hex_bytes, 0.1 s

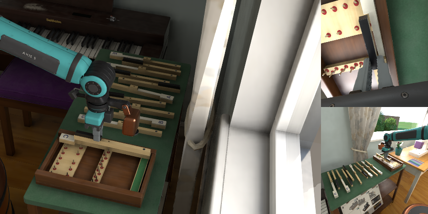R -105 1036 1060, 0 100 1, 21 -1 98, 11. Camera 1137, 6 65 76, 100 -9 0

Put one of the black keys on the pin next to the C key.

8017FF81C800800800FFF
